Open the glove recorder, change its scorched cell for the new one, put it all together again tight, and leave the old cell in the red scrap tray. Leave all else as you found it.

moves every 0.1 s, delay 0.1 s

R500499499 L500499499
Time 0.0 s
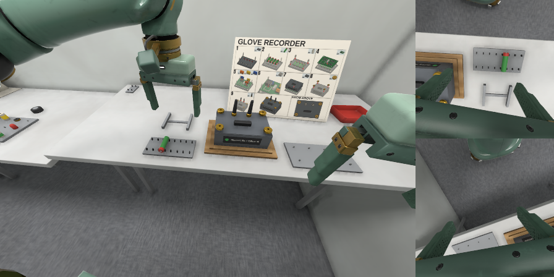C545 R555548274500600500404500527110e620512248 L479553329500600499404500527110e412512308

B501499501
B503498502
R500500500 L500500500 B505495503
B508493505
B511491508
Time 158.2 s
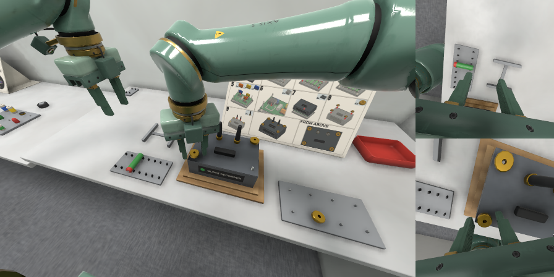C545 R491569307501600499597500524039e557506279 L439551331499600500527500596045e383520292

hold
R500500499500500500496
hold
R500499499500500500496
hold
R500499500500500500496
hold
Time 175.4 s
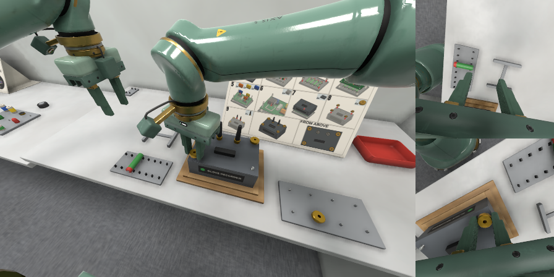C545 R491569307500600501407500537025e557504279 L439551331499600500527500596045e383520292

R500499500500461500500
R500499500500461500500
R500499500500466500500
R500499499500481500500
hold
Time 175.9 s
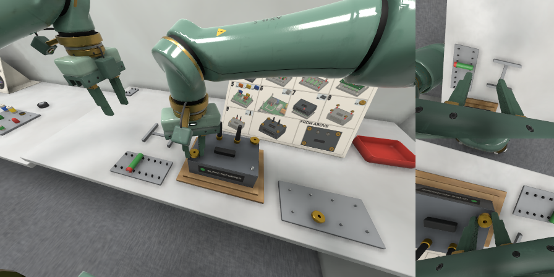C545 R491569307500600500403500478025e557505279 L439551331499600500527500596045e383520292

hold
hold
hold
hold
hold
R500498499
hold
R500499499
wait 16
R500499499500500500515
R500499499500500500514
hold
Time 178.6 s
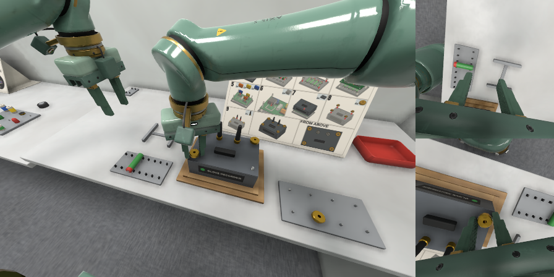C545 R491569307500600500403500476039e557505279 L439551331499600500527500596045e383520292

hold
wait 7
R500500500500500500496
hold
R500499499500500500496
R500499499
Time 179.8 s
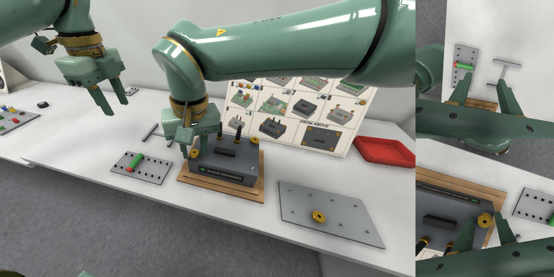C545 R491569307500600500403500476031e557505279 L439551331499600500527500596045e383520292

R500499499500500500496
hold
R500500500500500500496
hold
R500500500500500500496
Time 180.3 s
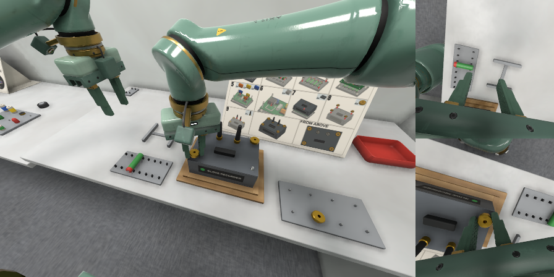C545 R491569307500600500403500476025e557505279 L439551331499600500527500596045e383520292

hold
hold
hold
hold
hold
hold
hold
hold
R500499499
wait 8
R500499499500500500515
R500499499500500500514
hold
hold
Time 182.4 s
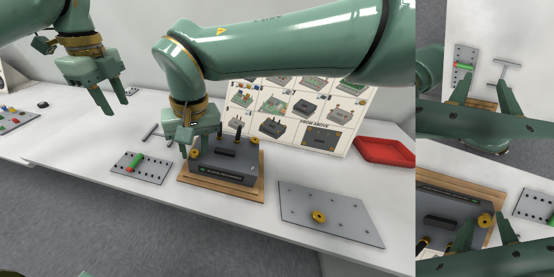C545 R491569307500600500403500476039e557504279 L439551331499600500527500596045e383520292

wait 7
R500500500500503500500
R500500500500514500500
R500500499500525500500
R500499499500530500500
R500499499500530500500
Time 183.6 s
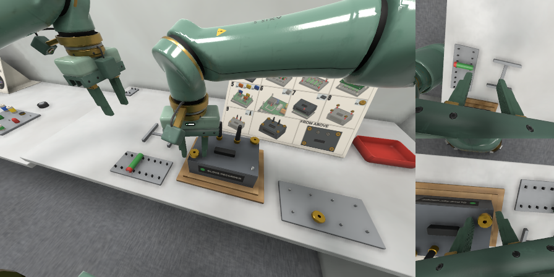C545 R491569307500600500400500509039e557505279 L439551331499600500527500596045e383520292

R500499500500530500500
R500499500500530500500
R500500499500530500500
R500500499500530500500
R500499499500530500500
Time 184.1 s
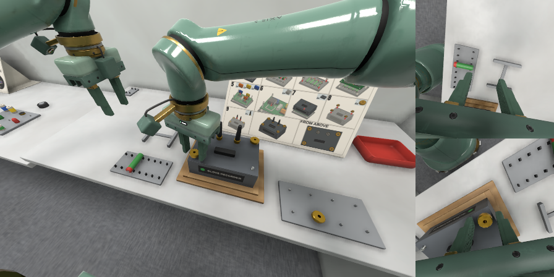C545 R491569307500600500421500562039e557505279 L439551331499600500527500596045e383520292

R500499499500530500500
R500499499500530500500
R500500499500530500500
R500500499500530500500
R500499500500530500500
